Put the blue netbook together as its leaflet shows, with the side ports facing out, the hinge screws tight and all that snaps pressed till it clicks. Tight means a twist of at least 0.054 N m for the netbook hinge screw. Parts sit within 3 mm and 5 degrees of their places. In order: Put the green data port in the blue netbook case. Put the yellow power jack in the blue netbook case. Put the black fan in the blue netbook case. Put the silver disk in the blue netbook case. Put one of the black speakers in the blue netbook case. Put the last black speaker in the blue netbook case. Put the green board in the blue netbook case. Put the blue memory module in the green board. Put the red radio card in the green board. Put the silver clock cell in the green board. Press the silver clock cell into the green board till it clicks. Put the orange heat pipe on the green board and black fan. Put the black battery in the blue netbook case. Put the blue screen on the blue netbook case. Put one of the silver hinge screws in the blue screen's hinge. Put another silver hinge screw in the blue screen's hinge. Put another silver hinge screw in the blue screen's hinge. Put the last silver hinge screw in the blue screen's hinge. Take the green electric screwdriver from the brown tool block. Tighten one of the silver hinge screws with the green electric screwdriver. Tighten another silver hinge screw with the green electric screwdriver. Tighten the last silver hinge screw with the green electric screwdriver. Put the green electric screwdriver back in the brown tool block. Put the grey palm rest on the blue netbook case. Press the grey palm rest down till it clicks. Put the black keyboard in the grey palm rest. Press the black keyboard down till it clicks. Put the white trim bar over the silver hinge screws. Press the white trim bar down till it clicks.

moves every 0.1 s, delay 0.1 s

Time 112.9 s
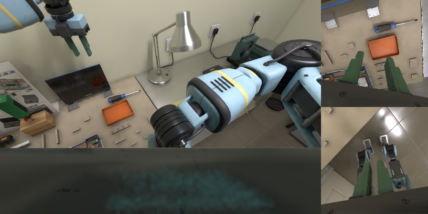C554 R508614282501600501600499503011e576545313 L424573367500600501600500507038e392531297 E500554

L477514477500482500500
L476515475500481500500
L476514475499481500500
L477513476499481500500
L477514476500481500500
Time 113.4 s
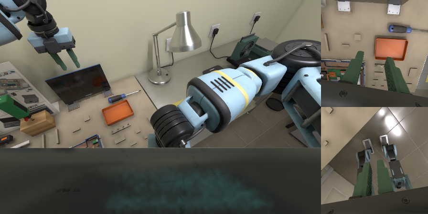C554 R508614282501600501600499503011e576545313 L413579355500600501592500539038e378535286 E500554

L476515475500481500500
L476514475500481500500
L476514476500481500500
L477514476499481499500
L477514476499481499500
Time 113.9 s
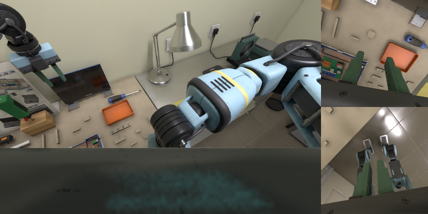C554 R508614282501600501600499503011e576545313 L400587342499600501573500569038e367539271 E500554

L476514476500481500500
L476514475500481500500
L476514475500481500500
L477514475500481500500
L477514475499481500500
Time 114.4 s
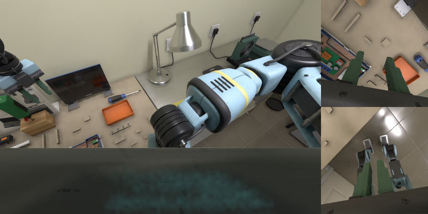C554 R508614282501600501600499503011e576545313 L387595328500600501544499590038e360542256 E500554

L477514476500481500500
L476514476500481500500
L476514476500481500500
L476514475499481500500
L477514476500481500500
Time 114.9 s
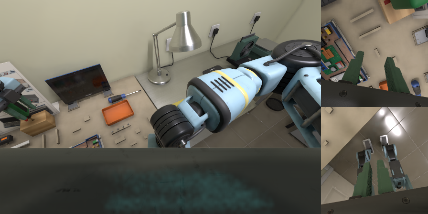C554 R508614282501600501600499503011e576545313 L375602315500600500510500600038e356543240 E500554

L477514476500481500500
L477514476500481500500
L477513475500481500500
L476514475500481500500e500503476
L476514477500481500500e502502479
